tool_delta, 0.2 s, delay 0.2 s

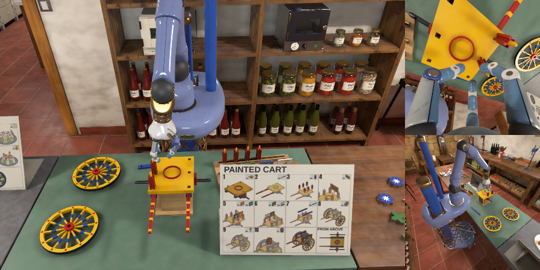R -157 711 840, -11 99 -3, -99 -11 -7, 33, tips 0 -25 146, 21 12 147, -21 12 146. Base. Camera 937, -1 60 80, 100 2 0

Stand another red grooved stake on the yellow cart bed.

R458410505503499498501t500500500i500500500m500500500 B500500500
